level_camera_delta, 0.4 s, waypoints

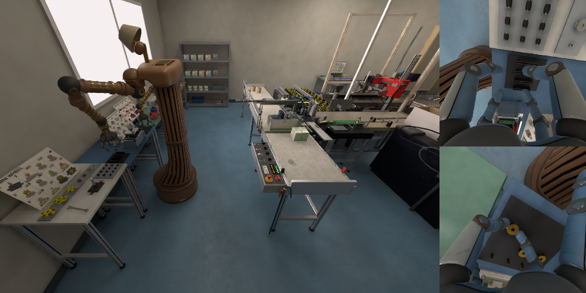R -1007 1074 2005, 11 99 -4, -26 -1 -97, 26, tips 0 -23 179, 145 0 159, 0 22 179, -146 0 158. L -1002 905 1253, 0 100 0, -60 0 -80, 66, tips 0 42 179, 43 0 179, 0 -43 179, -43 0 179. Base. Camera 1101, 0 58 82, 100 0 0

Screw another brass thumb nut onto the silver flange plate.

R500498500500500500482t500510495i494500505m500485493r508500506 L500500500500500500499t500500500i500500500m500500500r499500500 B500500500
